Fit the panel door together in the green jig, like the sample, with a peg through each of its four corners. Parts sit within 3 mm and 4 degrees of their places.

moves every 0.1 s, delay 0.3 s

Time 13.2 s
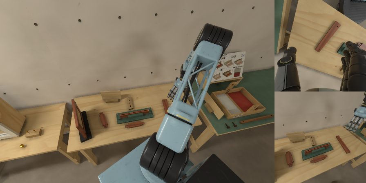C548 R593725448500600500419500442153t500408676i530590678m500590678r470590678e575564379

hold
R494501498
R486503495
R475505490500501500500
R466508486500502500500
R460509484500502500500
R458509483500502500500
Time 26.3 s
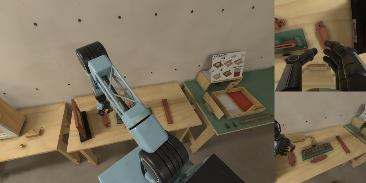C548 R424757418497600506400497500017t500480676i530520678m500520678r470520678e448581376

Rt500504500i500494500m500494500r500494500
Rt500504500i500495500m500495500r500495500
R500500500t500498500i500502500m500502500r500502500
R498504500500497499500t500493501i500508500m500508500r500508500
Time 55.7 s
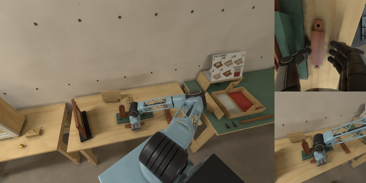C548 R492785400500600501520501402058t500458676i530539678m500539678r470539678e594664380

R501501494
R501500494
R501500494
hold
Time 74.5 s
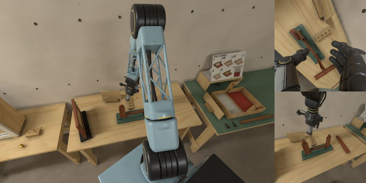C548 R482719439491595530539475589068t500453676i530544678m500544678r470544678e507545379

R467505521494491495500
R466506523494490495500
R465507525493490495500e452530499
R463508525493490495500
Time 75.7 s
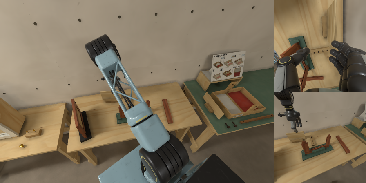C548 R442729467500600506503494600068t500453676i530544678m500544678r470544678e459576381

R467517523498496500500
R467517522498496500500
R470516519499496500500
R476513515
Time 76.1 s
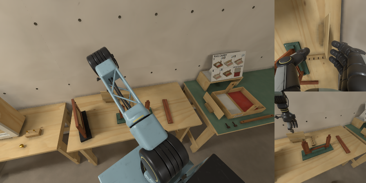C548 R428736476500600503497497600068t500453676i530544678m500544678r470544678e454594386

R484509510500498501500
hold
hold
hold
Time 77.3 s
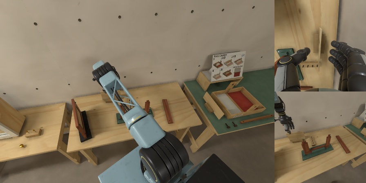C548 R416746484500600500492500600063t500456676i530541678m500541678r470541678e453619390

R500524500t500505500i500495500m500495500r500494500
R500518499i500499500m500499500r500499500
Rt500503499i500496499m500497499r500496499
R500503499t500502500i500498500m500499500r500499500
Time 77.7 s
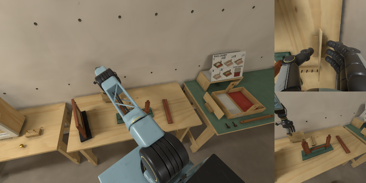C548 R415758483501600500492500600039t500468676i530530678m500530678r470529678e454630391

Rr500498500
Rt500505499i500498500m500497500r500497500
Rt500501500m500499500r500498500
Rt500504500i500495500m500496500r500495500
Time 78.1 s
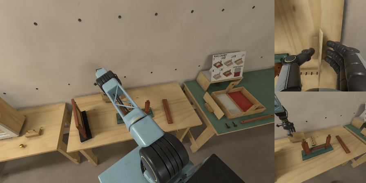C548 R415761483500600500492500600035t500470676i530528678m500528678r470527678e455634391

Rt500504500i500495500m500495500r500495500
Ri500495500r500495500
Rt500504500i500495500m500495500r500495500
Rt500504500i500495500m500495500r500495500
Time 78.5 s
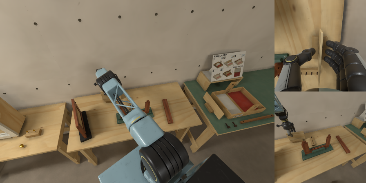C548 R415761483500600500492500600030t500473675i530525678m500526678r470523678e455634391

Ri500495500r500495500
Rt500504500i500495500m500495500r500495500
Rt500504500i500495500m500495500r500495500
Ri500495500m500495500r500495500
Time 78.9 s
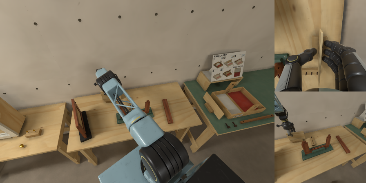C548 R415761483500600500492500600019t500478675i530519678m500520678r470517678e455634391

Rt500504501i500495500m500495500r500495500
Rt500504501i500495500m500495500r500494500
Rt500504500i500495500m500495500
Rt500500499i500495500m500495500r500499500
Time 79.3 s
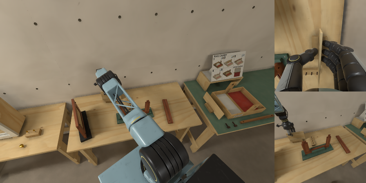C548 R415761483500600500492500600010t500481675i530513678m500514678r470512678e455634391

R500500500t500505498i500498499m500499499r500497498
Rt500513495i500495498m500496498r500493497
Rt500521491i500492496m500493496r500489495
Rt500522490i500490495m500491496r500488495
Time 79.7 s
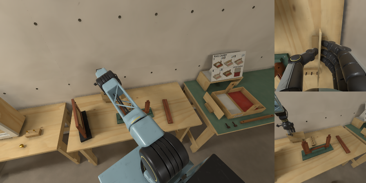C548 R415761483500600500492500600004t500482676i530509679m500509678r470509679e455634391

Rr500487495
Rm500491496
hold
Ri500489495
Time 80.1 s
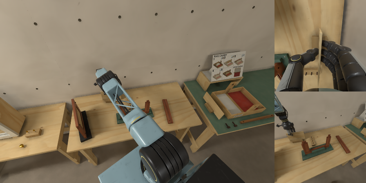C548 R415761483500600500492500600001t500485676i530509678m500509677r470509678e455634391

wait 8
R500497501
R500494501
R500491501
R500489500
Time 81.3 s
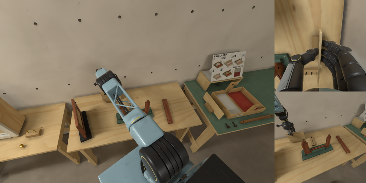C548 R415761483500600500492500600001t500485676i530509678m500509677r470509678e455634391

R500486501
R500482501
R500480499499500500500
R501478497
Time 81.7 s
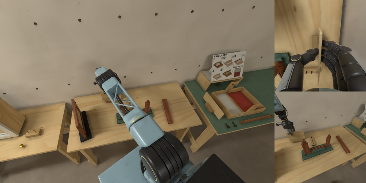C548 R415758483500600500492500600000t500485676i530509678m500509677r470509679e454632391

R503471494
R507464492e493456492
R512461489500499499500
R517465485500499499500
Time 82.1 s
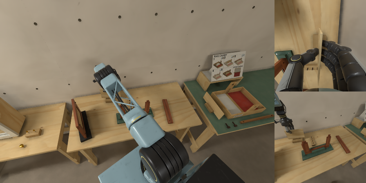C548 R415749483500600500492500600000t500485676i530509678m500509677r470509679e454624390

R520470482500498499500
R523471480
R525472479500498500500
R525472480
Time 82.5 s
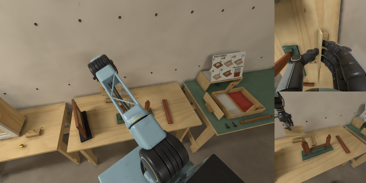C548 R421736478500600501491499600000t500485676i530509678m500509677r470509679e452605387

R525472480500498499500
R524471480500498499500
R525473479r500486494
R527475480500499499500
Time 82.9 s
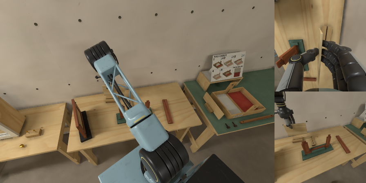C548 R430724470499600502489498599000t500485676i530509678m500509677r470509679e455584382

R530480479500498499500
R531483478500498499500
R532485477500498500500
R532486477500498500500
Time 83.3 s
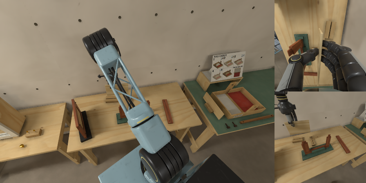C548 R441714461500600503486497599000t500485676i530509678m500509677r470508679e459568377

R533486478500498499500
R532487478500498499500
R532487477500498500500
R533489476
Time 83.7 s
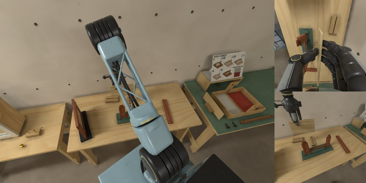C548 R454708452499600504483496599000t500485676i530509678m500509677r470508679e467555372

R533491476500498499500e517481488
R532495475
R530499473
R530501474499500500500
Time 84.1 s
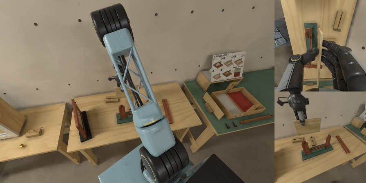C548 R468703442499600505481495598000t500485676i530509678m500509677r470508679e475544368

R525503478
R517503483
R508502491
R503500496
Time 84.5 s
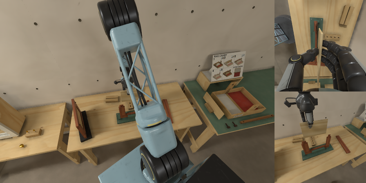C548 R480702432499600504480495598000t500485676i530509678m500509677r470508679e483537364

hold
hold
hold
hold
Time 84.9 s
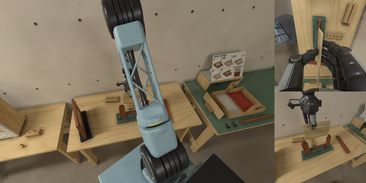C548 R484703428499600504480496598000t500485676i530509678m500509677r470508679e487535364

R500501500501500499500
R500502500502499499500
R499503500502499499500
R498503500502499499500t500519491m500492497r500486493
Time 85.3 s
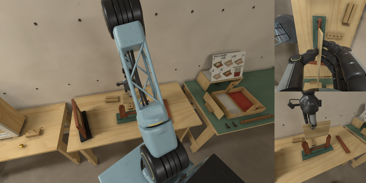C548 R484703428499600504480496598000t500485676i530509678m500509677r470508679e486535364

R499504500502499499500
R499503500
R500503499
R500504499
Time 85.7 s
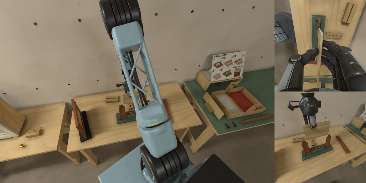C548 R483704428501600507478494597000t500485676i530509678m500509677r470508679e485536364

R500506499
R500506500
R500506500
R500505500
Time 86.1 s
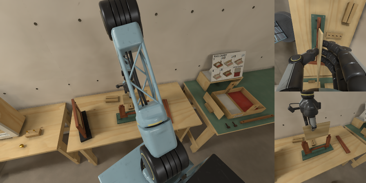C548 R483706428501600508478493597000t500485676i530509678m500509677r470508678e484537365

R500505499
R500506500
R500506500
R500505500
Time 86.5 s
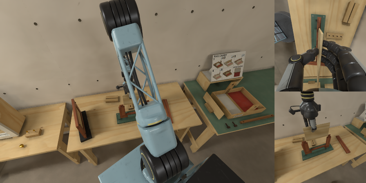C548 R483709428501600508478493597000t500485676i530509678m500509677r470508678e484538366

R500504500
R500504500
hold
hold
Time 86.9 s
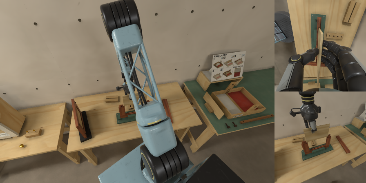C548 R483711428501600508478493597000t500485676i530509678m500509677r470508678e484540368

hold
hold
hold
hold
hold
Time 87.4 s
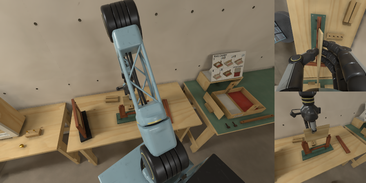C548 R483712428501600508478493597000t500485676i530509678m500509677r470508678e484541369

R500499499500499499500
hold
R499500500
R500501500
R501502500
R501502499
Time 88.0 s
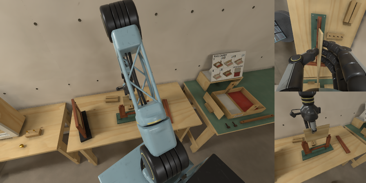C548 R483712428501600508477493597000t500485676i530509678m500509677r470508678e483541368

R500502499
R500502500
R500502500
hold
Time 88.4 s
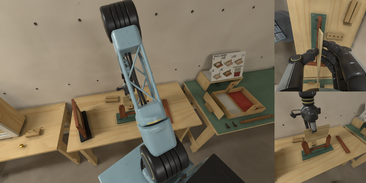C548 R483713428502600508477493597000t500485676i530509678m500509677r470508678e483541369

R500501500
R500501500
R500502500
R500502500
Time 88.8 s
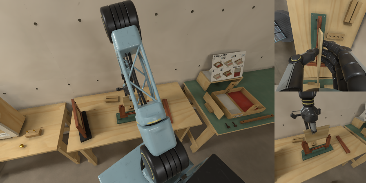C548 R483714428502600508477493597000t500485676i530509678m500509677r470508678e483542369

R500502499
R500502499
R500503500
R500503500
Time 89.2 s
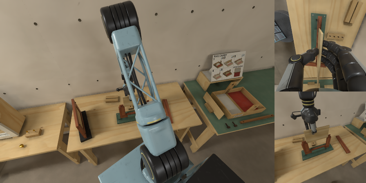C548 R483715428502600508477493597000t500485676i530509678m500509677r470508678e483542370

R501503500
hold
hold
hold
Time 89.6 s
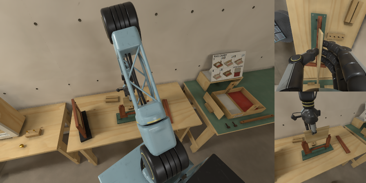C548 R483716428502600508477493597000t500485676i530509678m500509677r470508678e483543371

R499500500
R499503500
R499505500
R500506500
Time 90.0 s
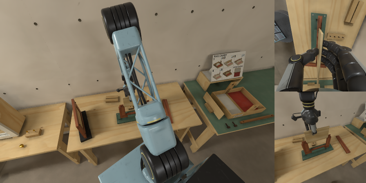C548 R483716428502600508477493597000t500485676i530509678m500509677r470508678e483544371

R500505500
R500505500
R499505500
R499505500
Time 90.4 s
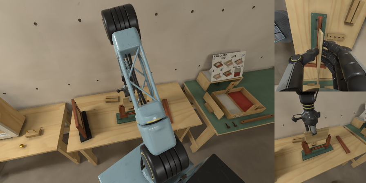C548 R483718428502600507477493597000t500485676i530509678m500509677r470508678e483545372

R500505500
R500505499
R500506499
R500506500
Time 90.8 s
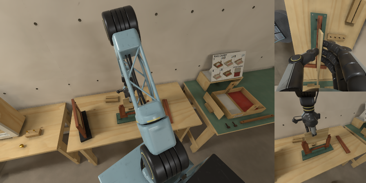C548 R483721428502600508477493597000t500485676i530509678m500509677r470508678e483547374

R500505501
R500505500
R500505499
R501505499
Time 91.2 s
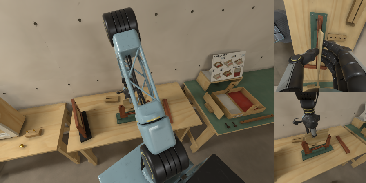C548 R483723428502600507477493597000t500485676i530509678m500509677r470508678e483548375

R501505500
R501506500
R500506500
R500505500
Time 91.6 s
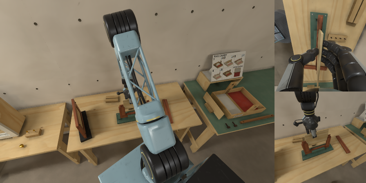C548 R483725428502600508477493597000t500485676i530509678m500509677r470508678e483550377

R500505500
R500505500
R500506500
R500506500
